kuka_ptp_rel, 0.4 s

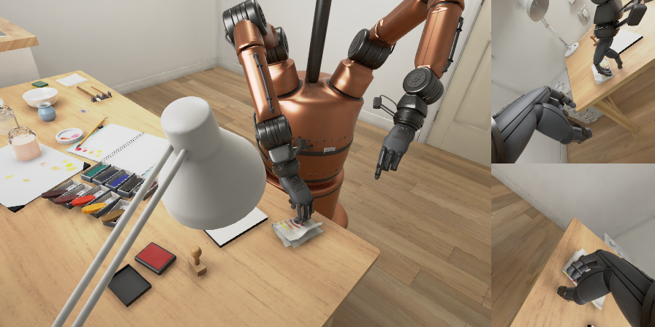R joints 10 54 8 85 -7 19 -34, 586 -128 15, -15 4 -99, 85 52 -11, 25, tips 13 20 104, 18 58 105, 3 56 105, -11 58 102. L joints -5 37 1 103 26 8 -56, 558 61 128, 3 -10 -99, -85 52 -8, 29, tips 12 -10 105, 13 -68 105, 5 -37 63, -8 -34 55. Torso joints 23. Camera 1192 -292 594, -81 3 -58, 2 100 3

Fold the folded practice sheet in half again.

R: PTP_REL {A1 3.15, A2 5.62, A3 5.20, A4 -12.23, A5 -1.77, A6 10.63, A7 -8.26}
R: GRIP(28.7)
R: SET_middle({middle_x 0.5, middle_y 1.4, middle_z 0.0})
L: PTP_REL {A1 -0.39, A2 -2.12, A3 -1.31, A4 2.11, A5 -0.31, A6 -0.64, A7 0.49}
L: GRIP(29.4)
